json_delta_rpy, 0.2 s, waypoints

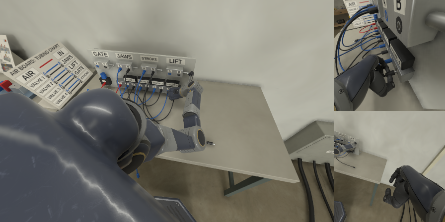R 381 -474 1271, 1 45 -90, 82 51 26, 10, tips 17 29 106, 18 64 108, 6 44 74, -10 40 66, -21 39 59. L 548 528 896, 37 31 -88, 63 -77 0, 1, tips 19 -35 105, 19 -58 107, 7 -45 63, -10 -43 56, -22 -42 51. Base. Head 50 50. Camera 83 58 1516, 41 49 -77, 77 -64 0

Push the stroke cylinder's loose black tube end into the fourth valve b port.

{"right": {"position": {"x": -0.1, "y": -0.4, "z": -0.2}, "thumb": {"thumb_x": 0.0, "thumb_y": 0.7, "thumb_z": -0.6}, "index": {"index_x": 0.0, "index_y": -0.1, "index_z": 0.0}, "middle": {"middle_x": -0.1, "middle_y": 0.3, "middle_z": 0.0}, "ring": {"ring_x": -0.1, "ring_y": 0.0, "ring_z": 0.1}, "little": {"little_x": -0.4, "little_y": 0.7, "little_z": -0.7}}, "left": {"position": {"x": 1.8, "y": -0.1, "z": 2.8}, "rotation": {"roll": 0.1, "pitch": -0.2, "yaw": -0.2}, "grip": 0.00, "thumb": {"thumb_x": 2.8, "thumb_y": -19.3, "thumb_z": -11.8}, "index": {"index_x": 3.6, "index_y": 19.1, "index_z": -13.0}, "middle": {"middle_x": 0.0, "middle_y": 0.0, "middle_z": 0.1}, "ring": {"ring_x": -0.2, "ring_y": -0.3, "ring_z": -0.4}, "little": {"little_x": 0.4, "little_y": 0.0, "little_z": 0.1}}, "base": {"forward": 0.1, "left": 0.1, "turn_left": 0.0}, "head": {"pan": -0.1, "tilt": 0.0}}
